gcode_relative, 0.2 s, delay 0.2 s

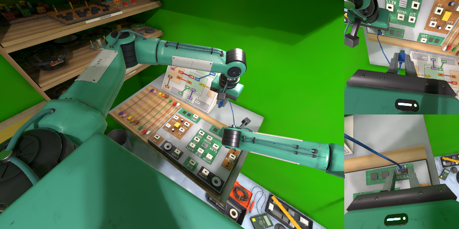R 611 -24 75, 63 -7 -77, -11 -99 0, 31. L 612 87 266, 17 -2 -99, 10 99 0, 17. Base. Head 32 50. Camera 122 42 705, 54 34 -77, 53 -85 0

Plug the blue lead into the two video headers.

T1 G91 G1 X-6.6 Y1.2 Z8.0 A0.0 B0.0 C0.0 S30.0
T2 G91 G1 X0.0 Y0.0 Z0.0 A0.0 B0.0 C0.0 S0.0
